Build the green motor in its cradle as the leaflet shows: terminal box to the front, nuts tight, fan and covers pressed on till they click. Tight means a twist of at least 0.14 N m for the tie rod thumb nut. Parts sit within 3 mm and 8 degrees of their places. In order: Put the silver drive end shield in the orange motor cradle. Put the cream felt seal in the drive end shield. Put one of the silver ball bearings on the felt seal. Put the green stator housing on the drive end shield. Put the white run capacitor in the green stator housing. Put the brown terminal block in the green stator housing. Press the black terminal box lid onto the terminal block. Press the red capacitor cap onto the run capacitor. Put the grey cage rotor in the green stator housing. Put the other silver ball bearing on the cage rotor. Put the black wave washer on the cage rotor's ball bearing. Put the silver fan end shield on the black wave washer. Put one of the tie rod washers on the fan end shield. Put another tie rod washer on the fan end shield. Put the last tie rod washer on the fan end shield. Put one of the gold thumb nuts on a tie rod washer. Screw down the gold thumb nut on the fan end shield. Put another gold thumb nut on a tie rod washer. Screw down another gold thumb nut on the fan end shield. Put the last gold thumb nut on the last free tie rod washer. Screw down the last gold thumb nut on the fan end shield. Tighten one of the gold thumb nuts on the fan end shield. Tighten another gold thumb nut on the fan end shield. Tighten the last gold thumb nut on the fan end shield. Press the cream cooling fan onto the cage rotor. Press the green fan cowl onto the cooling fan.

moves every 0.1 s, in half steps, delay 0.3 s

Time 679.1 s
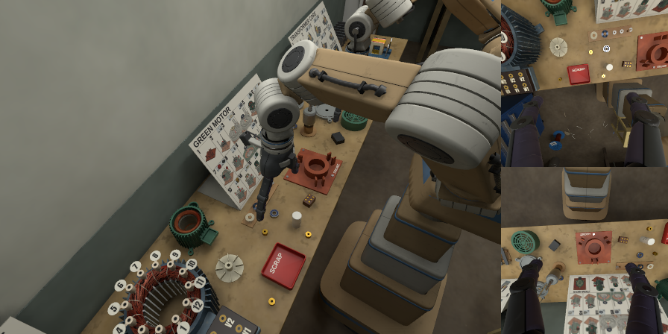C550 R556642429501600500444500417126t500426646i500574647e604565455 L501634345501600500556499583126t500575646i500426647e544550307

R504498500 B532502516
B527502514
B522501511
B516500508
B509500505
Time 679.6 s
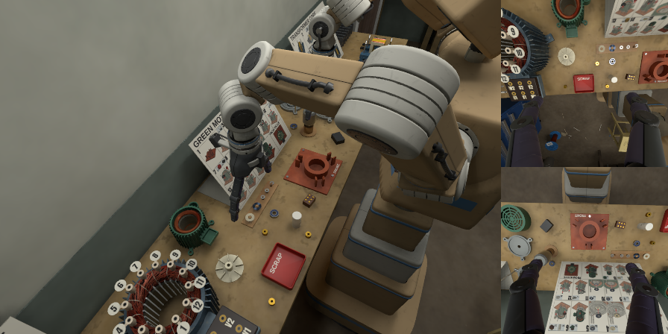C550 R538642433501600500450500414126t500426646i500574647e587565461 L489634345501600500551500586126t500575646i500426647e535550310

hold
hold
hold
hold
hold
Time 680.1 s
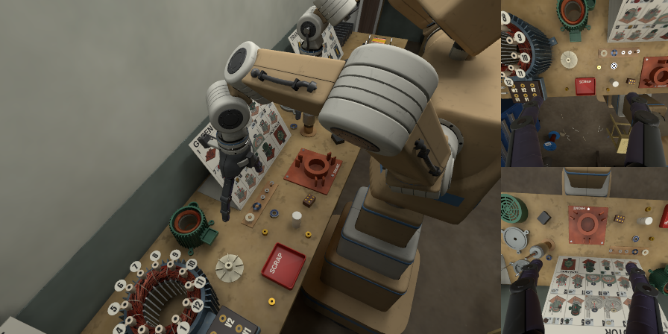C550 R533642434501600500451500413126t500426646i500574647e578565464 L485633345501600500549500587126t500575646i500426647e531550311

R506504518
R511508538500498502500e510492528
R513514562502498504500e521484544
R515516576502498504500e523486552
R517516580500498504500e521496560
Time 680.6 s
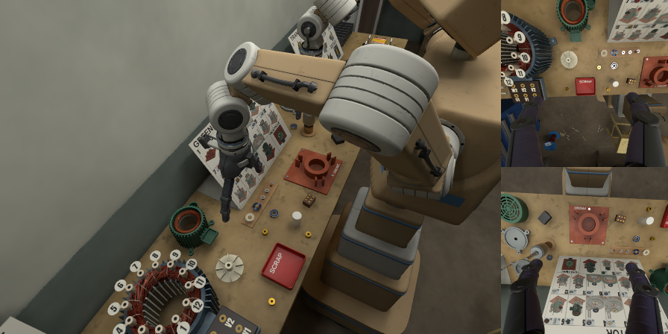C550 R533643437500600500452500412126t500426646i500574647e579565467 L484634345501600500549499587126t500575646i500426647e530550311

R517516582500496504500
R519518584
R519516584502498502500
R518514586504498504500
R518514590504496504500
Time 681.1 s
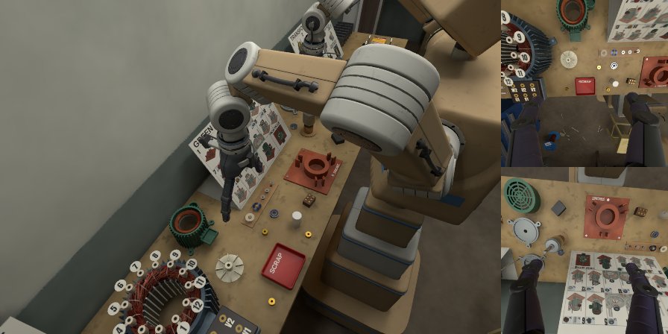C550 R537648458497600501454499411126t500426646i500574647e586563484 L485634346501600500549499587126t500575646i500426647e530550311

R518518590
R518520588502498504500
R513522582502498504500
R511522578502496504500
R507524580502496504500
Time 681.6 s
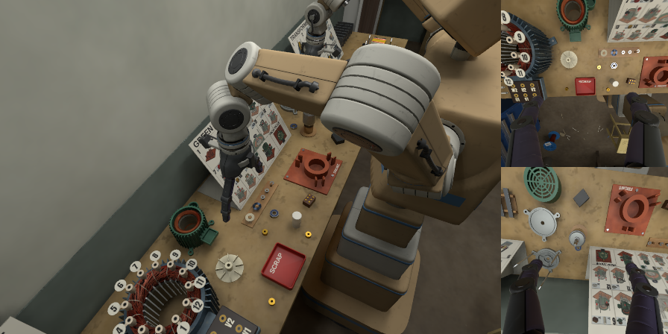C550 R540653481494600502456500410126t500426646i500574647e594566498 L485634346501600500549499587126t500575646i500426647e530551311

R507526578502498504500
R505532576502498504500e511534534
R503534576504496504500e509540534
R505536578504496504500e509542532
R505536576e509544530
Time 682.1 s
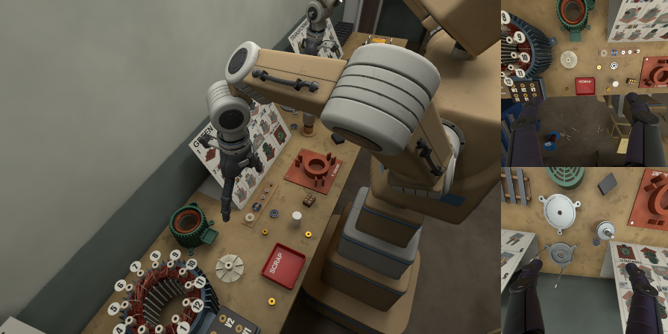C550 R542661501491600503459499409126t500426646i500574647e599573508 L485633346501600500549500587126t500575646i500426647e530550311

R503534568502498504500e504544526
R499528558502498504500
R501522546
R501514532502498502500
R502506516
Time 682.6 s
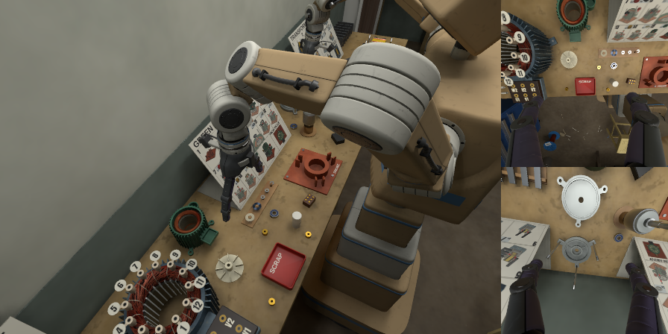C550 R542670520489599504462499408126t500426646i500574647e602583515 L485633346501600500549500587126t500575646i500426647e530550311

hold
hold
hold
hold
hold
